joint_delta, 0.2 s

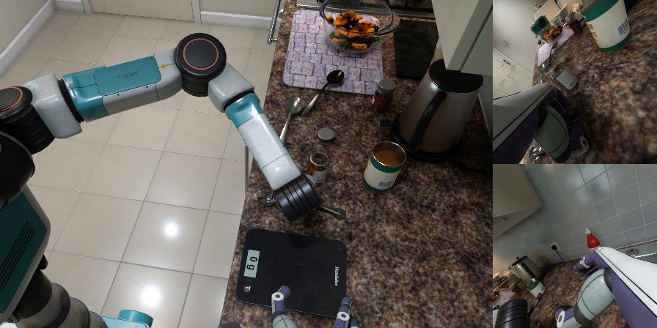R joints 100 52 -94 109 69 -21 101, 586 -28 247, 5 90 -42, 100 -6 0, 72, tips 15 4 122, 21 91 122, 4 91 123, -13 92 120, -28 92 103. L joints 99 37 -117 87 71 -95 140, 566 290 -4, 0 0 -100, -3 -100 0, 6, tips 17 -30 104, 18 -65 104, 6 -37 87, -8 -31 78, -19 -32 71. Torso joints 406. Camera 525 -251 824, -10 61 -78, 99 16 0

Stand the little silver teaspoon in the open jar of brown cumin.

R500500500499501500499501t500499500i500499500m500499500r500500500l500500500 L499500500499500502499494t500495500i500504501m500500499r500500499l500500500
